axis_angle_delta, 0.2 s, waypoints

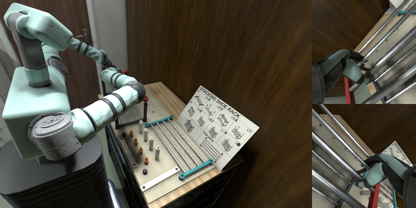R 407 186 187, 0 -1 -100, 100 -6 0, 41, tips 12 13 104, 20 67 105, 5 65 105. L 420 451 185, 0 -1 -100, -100 5 0, 41, tips 13 -13 104, 20 -69 105, 5 -64 105. Base. Camera 125 -619 783, 41 69 -60, 88 -47 7

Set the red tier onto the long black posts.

right position: 0.0 0.0 -0.7; rotation: 0.48 -0.38 0.79 0.2; gripper: 2.6; thumb: 0.1 0.7 0.0; index: -0.1 -0.5 0.0; middle: 0.0 -0.1 -0.1
left position: 0.0 -0.1 -0.8; rotation: 0.91 0.37 0.21 0.1; gripper: 2.6; thumb: 0.0 -0.7 -0.1; index: 0.0 0.5 0.0; middle: 0.0 0.2 0.0
base: 0.0 0.0 0.0
